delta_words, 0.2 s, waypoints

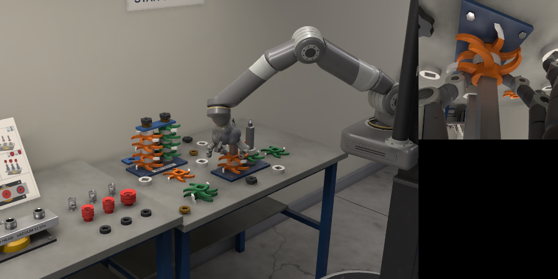R 100 813 2005, 22 85 48, -88 -4 47, 46, tips 0 -38 176, 30 95 176, 0 32 178, -30 95 176. Base. Camera 903, 0 35 94, 100 -1 0

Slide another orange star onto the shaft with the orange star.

R left 1 down 2 near 1 tipaway 0 close 15t500509498i500500499m500488497r500500500 B500500500
